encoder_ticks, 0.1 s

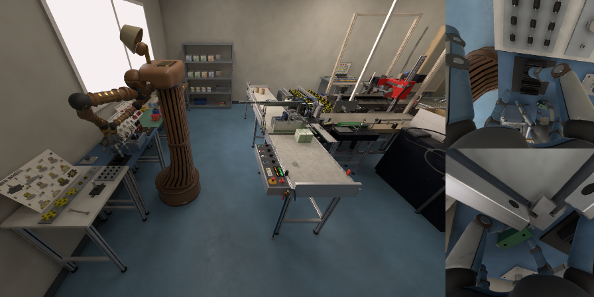R joints 14 46 -96 88 42 -77 -2, 541 152 25, 9 12 -99, 15 98 14, 43, tips 0 -31 179, 142 0 161, 0 32 179, -144 0 160. L joints 71 103 -138 136 61 -49 -58, 387 388 178, 0 0 -100, 61 79 0, 59, tips 0 40 179, 140 0 163, 0 -39 179, -145 0 159. Torso joints 526. Base. Camera -602 1650 1101, -1 -82 -58, -100 1 0
2209,2577,957,3054,2529,1178,2027,43,0,-31,179,142,0,161,0,32,179,-144,0,160,2859,3214,478,3591,2737,1495,1390,59,0,40,179,140,0,163,0,-39,179,-145,0,159,526,0,0,2048

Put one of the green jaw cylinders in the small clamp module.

2209,2577,957,3054,2529,1178,2027,44,0,-31,179,145,0,158,0,32,178,-145,0,158,2859,3214,478,3591,2737,1495,1390,59,0,39,179,146,0,157,0,-39,179,-146,0,158,526,0,0,2048
